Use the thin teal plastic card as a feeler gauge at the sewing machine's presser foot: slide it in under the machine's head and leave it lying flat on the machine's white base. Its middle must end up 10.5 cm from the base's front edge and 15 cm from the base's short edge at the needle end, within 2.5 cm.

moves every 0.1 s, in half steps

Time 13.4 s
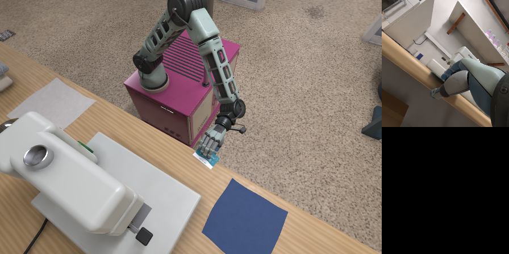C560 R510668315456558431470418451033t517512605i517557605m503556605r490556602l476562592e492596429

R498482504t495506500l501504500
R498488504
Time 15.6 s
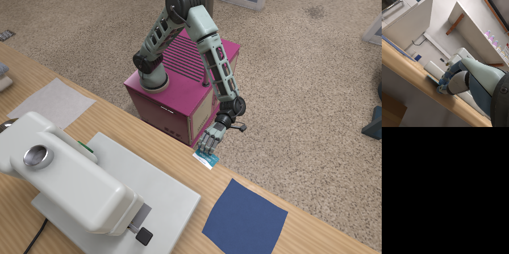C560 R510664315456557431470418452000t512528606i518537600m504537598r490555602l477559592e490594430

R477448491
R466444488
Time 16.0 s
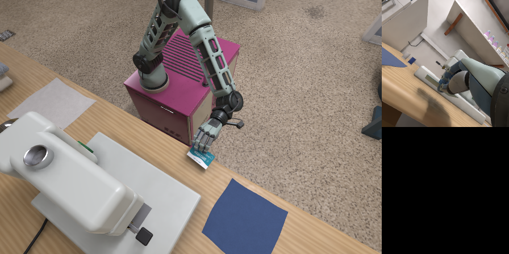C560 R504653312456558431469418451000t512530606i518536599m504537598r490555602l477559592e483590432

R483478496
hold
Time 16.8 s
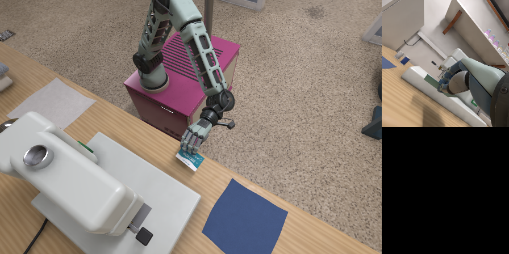C560 R495648309457558431469418451000t512529606i518536599m504537598r490555602l477559592e477586432

R421480469
R420486468
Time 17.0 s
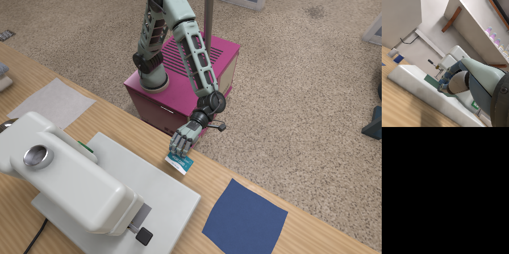C560 R484646305456558431469418451000t512529606i518536599m504537598r490555602l477559592e473585431

R431500470e490500488
R445514473
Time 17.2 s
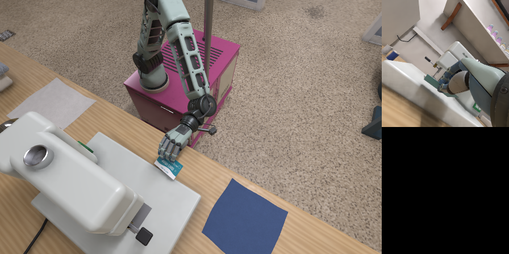C560 R477646301457558431469418451000t512529606i518536599m504537598r490555602l477559592e471585430

R466526484
R485528495
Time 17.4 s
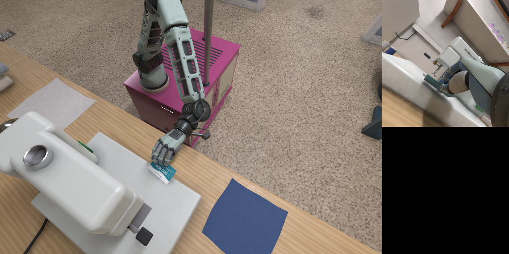C560 R473648299456558431469418451000t512529606i518536599m504537598r490555602l477559592e472586428

R497526499
R497522499
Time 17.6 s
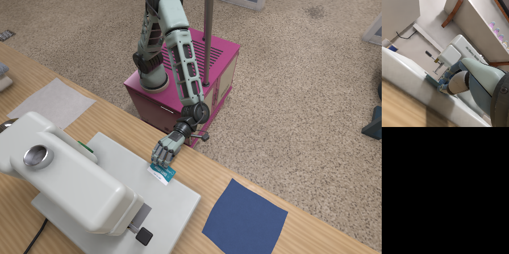C560 R472651298457557430469418452000t512528606i518537599m504537598r490555602l477559592e472587427

R496514498t499509496i499502502m499503502
Rt500514494i499502503m498505504
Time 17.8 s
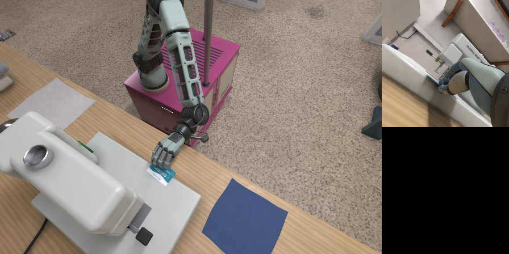C560 R472653298457557430469418452000t512527606i518538600m504538598r490555602l477559592e473587426

Rt501517492m498505505
Rt503520490i498499501
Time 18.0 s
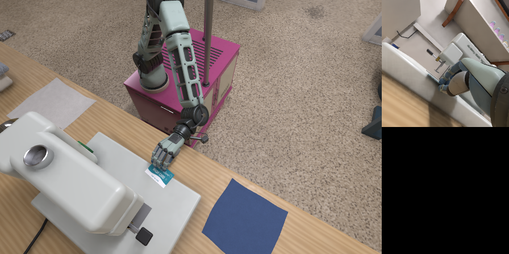C560 R471653298456557431470418451000t511531604i517542603m502543602r490555602l477559592e473587426

Rt508504496i498508503m498509504r500508500l500507500
Rt516490497i499508500m499510500r500514501l503508500
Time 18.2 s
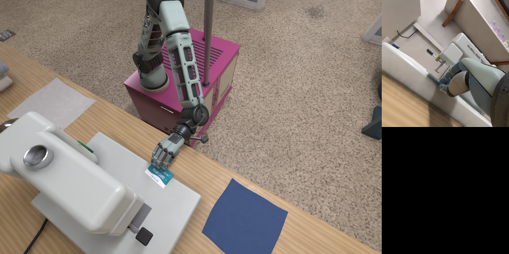C560 R472653298456557431470418451000t513533603i515545605m502546604r490557603l477560592e473587426

Rt515480498i501509501m500510500r500519502l502513499
Rt514477500i501519503m499513502r500519500l501511498
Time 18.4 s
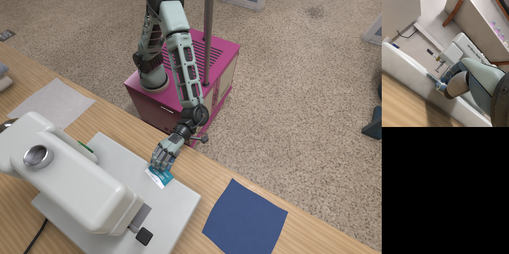C560 R472653298456558431469418451014t525525601i516550604m501553604r489568604l479567592e473587426

Rt513490501i501519503m500516503r500516498l500510498
Rt510501501i501519501m501516502l499507499
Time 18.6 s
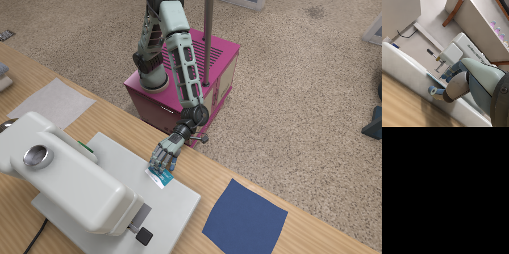C560 R472653298457558431469418451038t532513602i516564608m501562606r489579603l478574591e473587426

Rt509507500i501516498m502515500
Rt509506499i501515498m502515499l499504499
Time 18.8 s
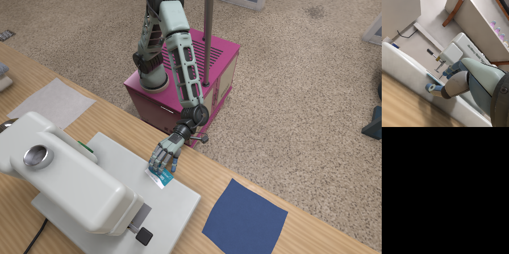C560 R472653298457558431469418451044t538517602i517574607m502572606r489584602l478578590e473587426

Rt510504497m501512499l499506498
Rt511503496
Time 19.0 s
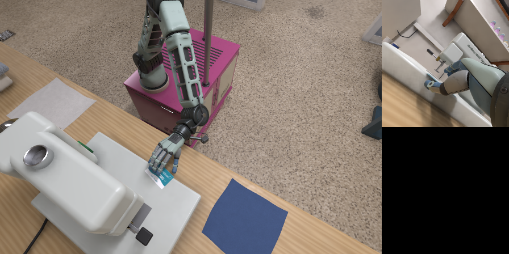C560 R472653298457558431469418451050t544519601i517582606m503581606r489584602l477581589e473587426

Rt511502495
Rt511502495
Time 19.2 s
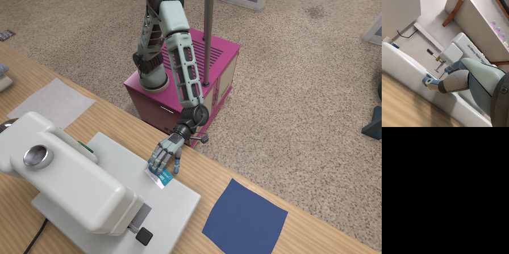C560 R472653298457558431469418451050t550521599i517583606m503583606r489584602l477583588e473587426

Rt511502495
R502498503502500499500t510502494
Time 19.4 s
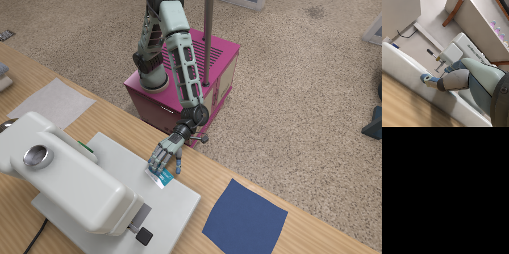C560 R472653298457558431469418451049t558522595i517584606m503584606r489584602l477583588e473587426

R504498507510500494500t510502494
R505496511520500487500t509503493
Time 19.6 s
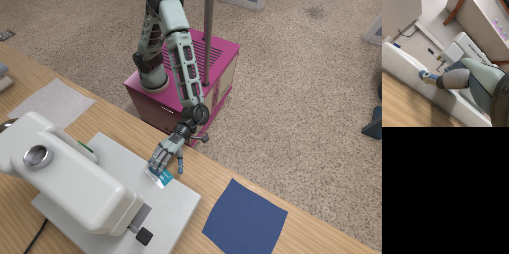C560 R472654298457559432469420450048t563523592i517584606m503584606r489584602l477583588e472587427

R507496515525500484500t509503493
R510496515529500482500t508503492
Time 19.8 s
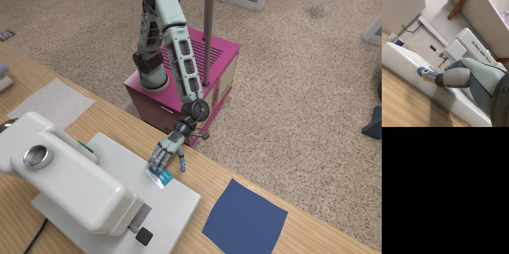C560 R472654299460567438464426443046t569525588i517584606m503584606r489584602l477583588e469585429

R511502514530500481500t509504491
R510504512526500481500t510505488
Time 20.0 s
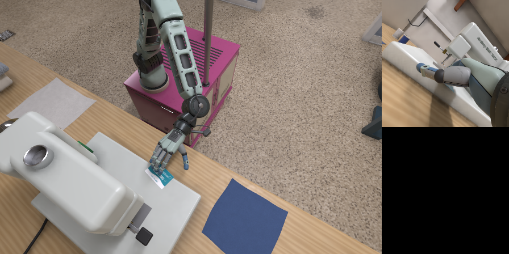C560 R474654301465577446459436435044t574527583i517584606m503584606r489584602l477584588e466583430

R505516508514500489500t511506486
R499524503507500496500t510507485
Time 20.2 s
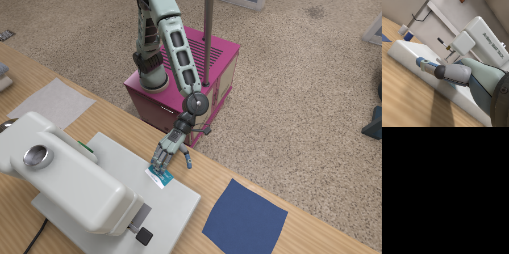C560 R475656302471583453455445430040t583531573i517584606m503584606r489584602l476584588e465583430

R489516486t508507485
R480502468t506507486
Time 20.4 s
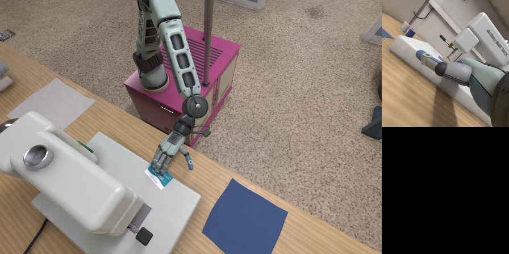C560 R474658301471584454455446429037t588535564i518585605m503585605r489584602l476584588e465583428

R475500457t504506488i500499500m501499500
R469500451t502505489i500500499
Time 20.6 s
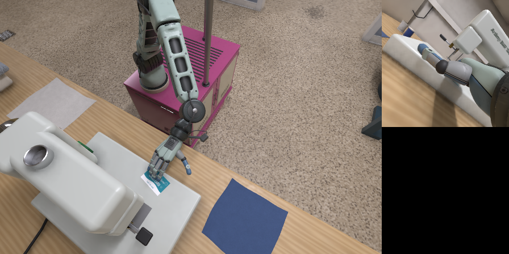C560 R471658296471584454455446429033t592539555i518585605m503585605r489584602l476584588e466585425

R471500450t501504492i501501499m501498500
R472500452t501503495i501500499
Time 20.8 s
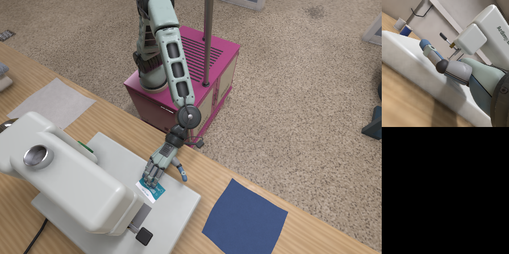C560 R468659291471584454455446429030t592542549i518585605m504585605r489584602l476584588e466586422

R472500456i500499500m500497500
R478500465i500498501m500496500
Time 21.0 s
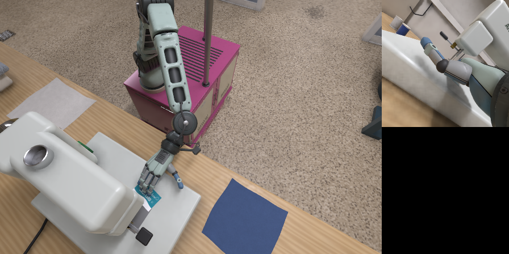C560 R465659285471584454455446429029t593543547i518585604m504585605r489584602l476584588e466588418

R487498480t500501499i499496502m499495501
Ri499493503
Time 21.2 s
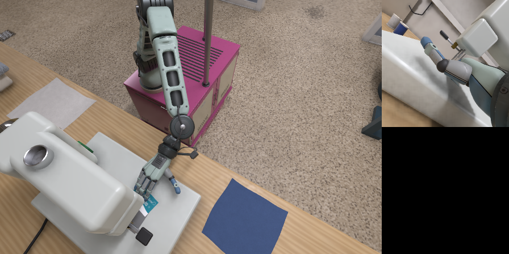C560 R463658283471584454455446429028t593544547i518584605m504584605r489584602l476584588e466589416

Ri498493502m498496502
hold
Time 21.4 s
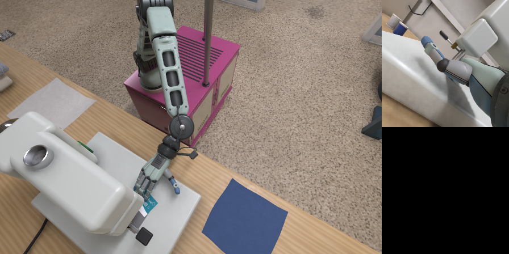C560 R463658282471584454455445429026t593544546i517583606m503583605r489584602l476584588e466589416

R501500502i499496500m499498501
R500494500i500501499m500499500
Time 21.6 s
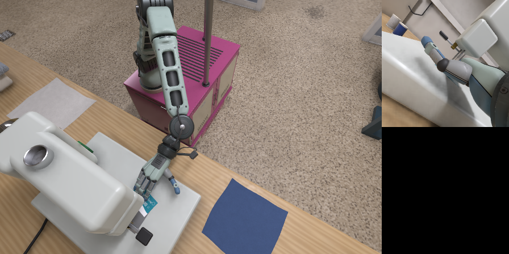C560 R463658282471584454455445429025t593544546i516582606m502583606r489584602l476584588e466589416

R500484500i502504498m501501499
R500472504i503505498m503503499
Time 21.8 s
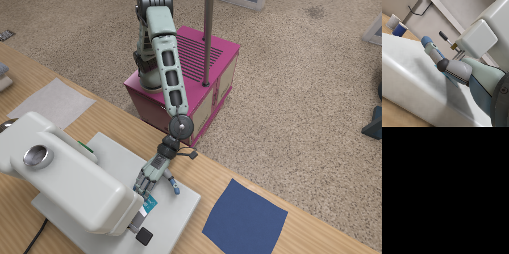C560 R463657282471584454455446429026t593544546i517583605m502582606r489584602l476584588e465589416

R506464513i501502499m501502499
R520462532t500499501i500500501
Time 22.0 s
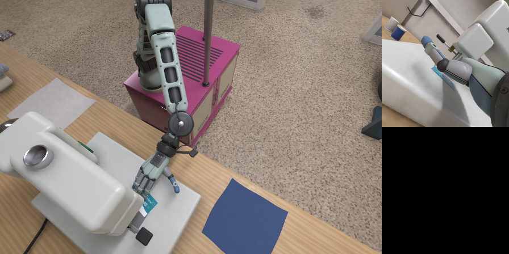C560 R464653283471584454455446429028t593544546i519586604m504584605r489584602l476584588e464588418

R534464554i499499501
R542466566
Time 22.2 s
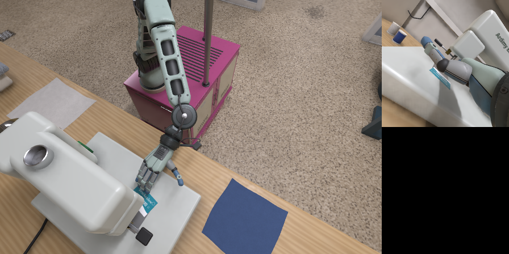C560 R467650288471584454455446429028t593544547i518585605m504584605r489584602l476584588e463585423

R543466572
R545470571t500500499
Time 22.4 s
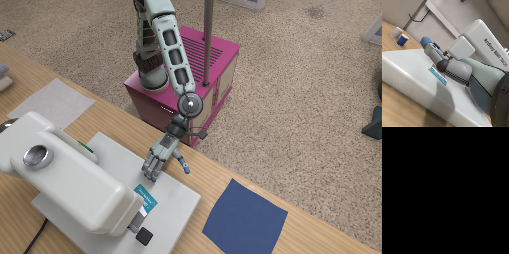C560 R472646296471584454455446429028t593543547i518584605m503584605r489584602l476584588e462582429

R544470569
R534476557t499500500
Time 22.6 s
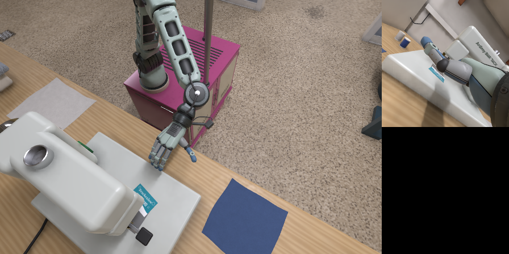C560 R477643304471584454455446429028t593543546i518584605m503584605r489584602l476584588e460580434

R523482540t500500501
R513490520
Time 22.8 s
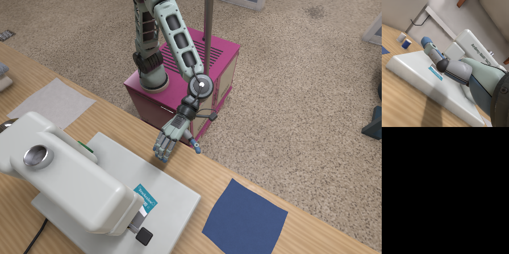C560 R479641308471584454455446429028t593543547i518584605m503584605r489584602l476584588e459579437

R504496507t500500499
Rt500501499
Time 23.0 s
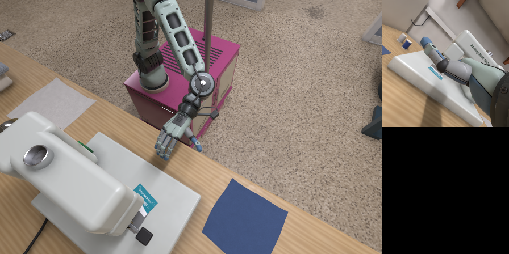C560 R480641309471584454455446429028t593543547i518584605m503584605r489584602l476584588e459579437

hold
hold
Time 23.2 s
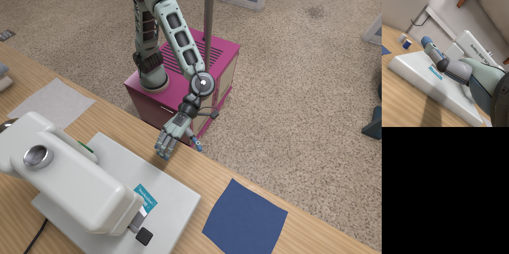C560 R480641309471584454455446429028t593544546i518584605m503584605r489584602l476584588e459579437

hold
hold
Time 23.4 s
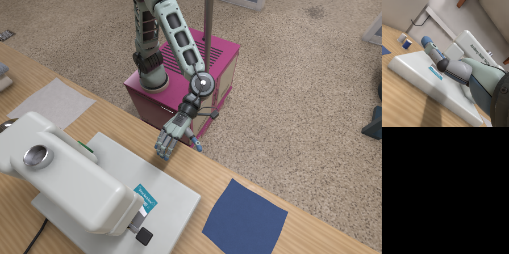C560 R480641309471584454455446429028t593544546i518584605m503584605r489584602l476584588e459579437

hold
hold
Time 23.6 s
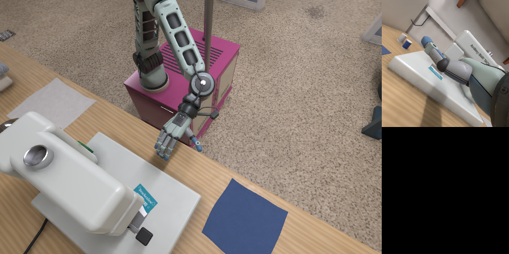C560 R480641309471584454455446429027t593544546i518584605m503584605r489584602l476584588e459579437

done
